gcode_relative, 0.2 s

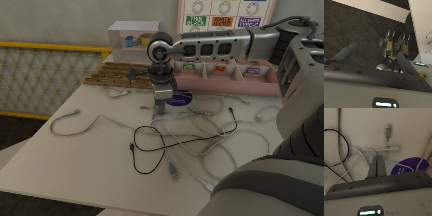R 396 -293 12, 0 0 -100, 85 -52 0, 1. L 233 330 412, 0 0 -100, 0 -100 0, 110. Base. Head -40 42. Camera 104 -54 364, 57 -48 -67, -64 -77 0

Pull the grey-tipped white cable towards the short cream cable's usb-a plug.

T1 G91 G1 X0.6 Y0.7 Z2.7 A0.0 B0.1 C0.5 S0.2
